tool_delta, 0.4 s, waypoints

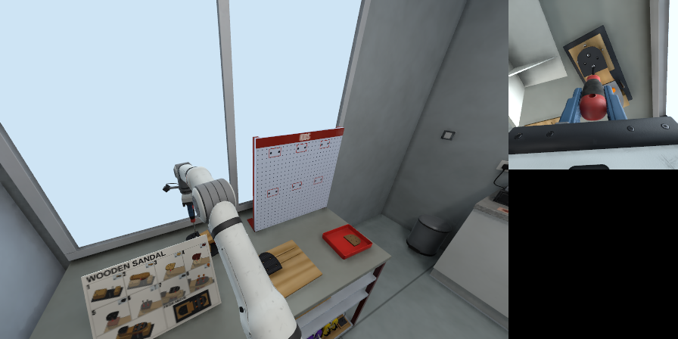R -312 555 676, -1 100 0, -28 -1 96, 31. Base. Camera 843, 0 43 90, 100 0 0

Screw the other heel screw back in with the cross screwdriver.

R501500506502500431491
